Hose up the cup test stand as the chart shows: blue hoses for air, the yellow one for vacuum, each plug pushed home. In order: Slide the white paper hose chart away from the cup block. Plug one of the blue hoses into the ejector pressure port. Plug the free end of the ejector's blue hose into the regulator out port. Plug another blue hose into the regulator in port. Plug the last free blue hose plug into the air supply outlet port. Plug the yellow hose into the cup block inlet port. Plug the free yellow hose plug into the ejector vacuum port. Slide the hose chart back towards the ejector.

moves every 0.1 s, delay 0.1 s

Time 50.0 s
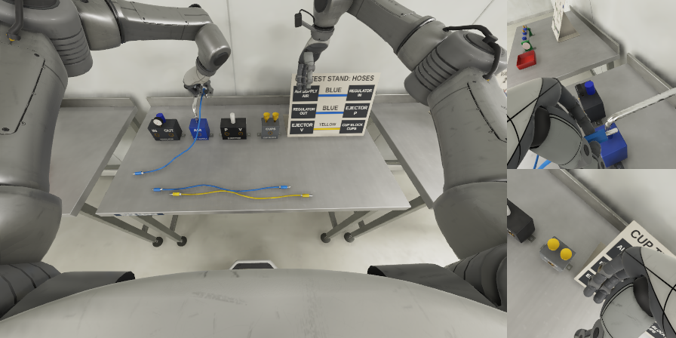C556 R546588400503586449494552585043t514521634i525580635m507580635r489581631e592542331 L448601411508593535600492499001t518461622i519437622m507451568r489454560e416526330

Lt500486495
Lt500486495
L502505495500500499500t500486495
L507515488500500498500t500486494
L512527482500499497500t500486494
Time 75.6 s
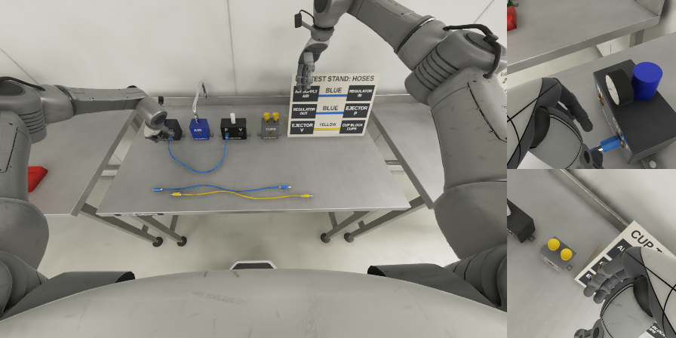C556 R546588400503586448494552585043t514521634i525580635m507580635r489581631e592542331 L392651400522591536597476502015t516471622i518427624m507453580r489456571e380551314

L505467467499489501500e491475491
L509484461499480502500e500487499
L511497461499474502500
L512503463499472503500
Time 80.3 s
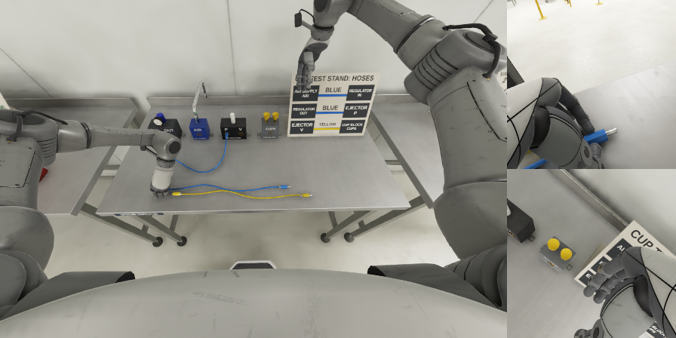C555 R546588400503586449494552585043t514521634i525580635m507580635r489581631e591541332 L396668336461592507497491600003t517463622i519435622m507453580r489456571e378566311

Lt503476489i504521489m500500496r500500497
L501499500t504467482i506528481r500500497
L504488499t503469483m500500496r500500497
L507475499t503471485i506527483m500500497r500500497
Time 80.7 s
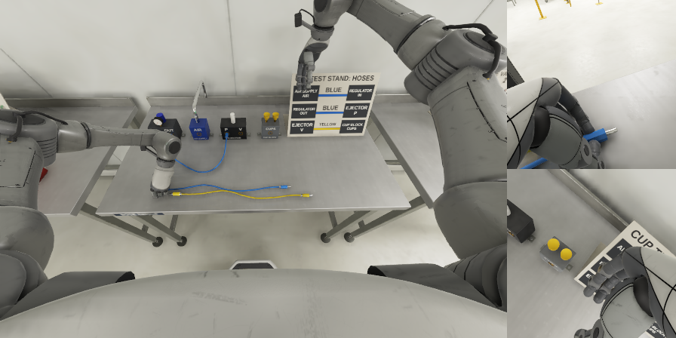C556 R546588400503586448494552585043t514521634i525580635m507580635r489581631e592541332 L396668336461592507497491600000t518460621i519437621m507453577r489456568e378565310

L507469501500502500500t502476489i504523487m500500497r500500497
L504470505500506500500t501480492i503519490m500500497r500499497
L497475512501513500500t502477490i504522488m500500497r500499497
L491480519502520500500t502477490m500500497r500499497
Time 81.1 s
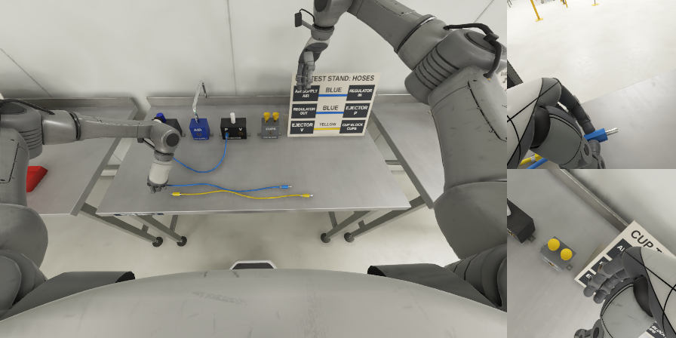C556 R546587400503586448494552585043t514521634i525580635m507580635r489581631e592541331 L398657337462592509502490600000t518460621i520437622m507453573r489456565e376558310

L488482523502524500500t501482493i501517491m500500497r500499497
L486483525502526500500t501485494i502515493m500500497r500499497
L485484525503527499500t502481492i499518490m500499498r500499498e500482501
L485486525503527499500t502478490i496520488r500499499
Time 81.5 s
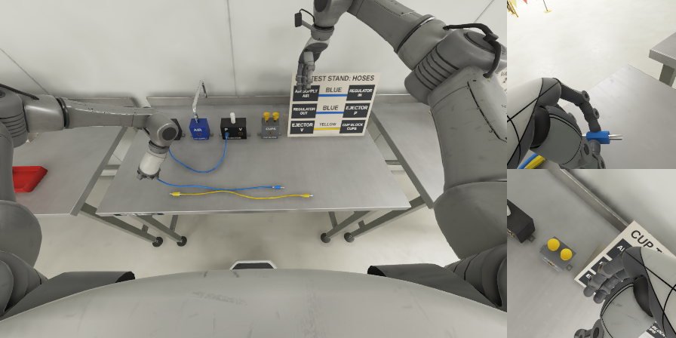C556 R546588400503586448494552585043t514521634i525580635m507580635r489581631e592541331 L393649348469592524535487593000t518460621i527438622m507453569r489454561e376550310

L485490526502528499500t503475488i504524485m500499499
L485494526502528498500t503472485i506526482m500499500
L484497526502527498500t504469483i507529479
L484501526502527498500t504469483
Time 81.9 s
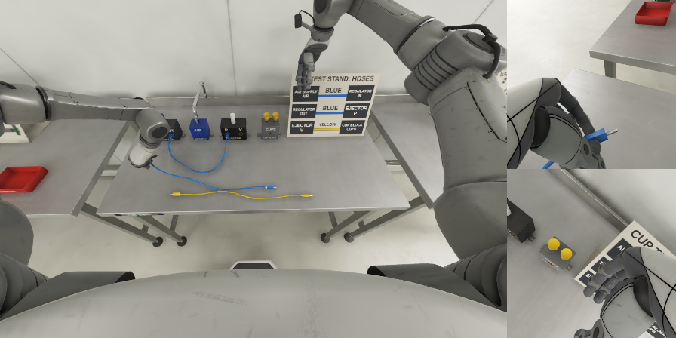C556 R546588400503586448494552585043t514521634i525580635m507580635r489581631e592542331 L387646360485592537570483570000t518460621i519437622m507452567r489454560e373544308

L484504527502527498500t504469484
L484507527502527497500t504470484
L484510527502527497500t504470484
L485511529502526497500t504470484
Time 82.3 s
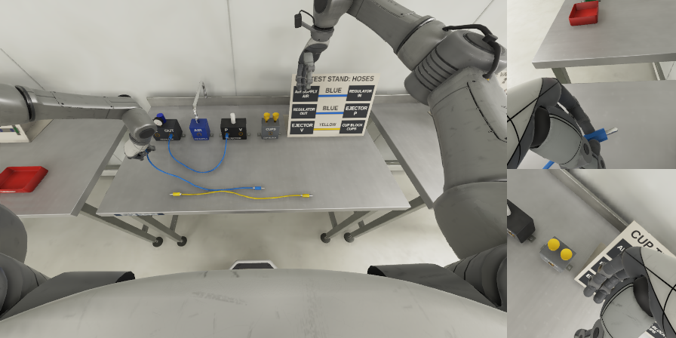C556 R546588400503586448494552585043t514521634i525580635m507580635r489581631e592542331 L381648373505591541591479536000t518459621i519437622m507451568r489454560e370543304

L487515531501521498500t504470484
L491518532501515499500t504470484
L496518528501508499500t504470484
L499515522t504470484
